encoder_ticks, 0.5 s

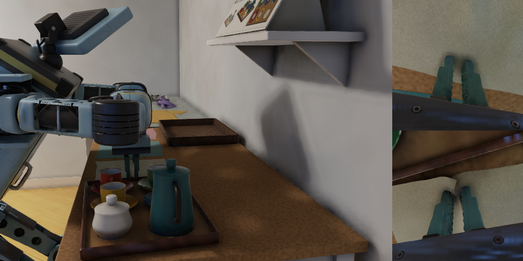R joints 125 43 -93 132 -92 88 -1, 384 -149 13, 0 0 -100, -100 0 0, 13. L joints 118 23 -86 121 85 -94 8, 386 45 13, 0 0 -100, -100 0 0, 12. Torso joints 282. Base. Camera 357 -1274 378, 19 96 -20, 98 -20 0
3466,2533,990,3546,998,3047,2040,13,3393,2305,1064,3429,3018,979,2141,12,282,0,0,2048

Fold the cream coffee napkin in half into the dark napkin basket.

3464,2533,988,3546,994,3046,2040,2,3391,2306,1062,3429,3015,980,2141,2,281,0,0,2048
